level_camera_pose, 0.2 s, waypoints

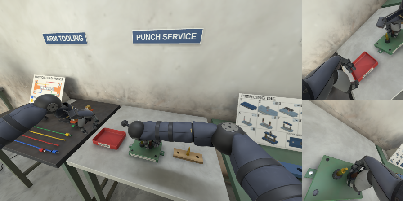R -6 504 434, 0 100 0, 59 0 81, 20, tips 16 29 124, 21 63 125, 4 64 125, -13 58 121, -28 60 109. L -310 387 434, 0 100 0, -43 0 -90, 30, tips 15 -24 124, 24 -70 126, 6 -69 125, -10 -40 66, -21 -39 60. Base. Camera 550, 0 46 89, 100 0 0
R498626359500600500559500581020t500500500i500500500m500500500r500500500l500500500 L422597358500600500457500410030t500500500i500500500m500500500r500500500l500500500 B500500500

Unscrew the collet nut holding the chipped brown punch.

R499626358500600500514500599004t500515496i500493498m500496498 L423597358500600500457500410030l501500500
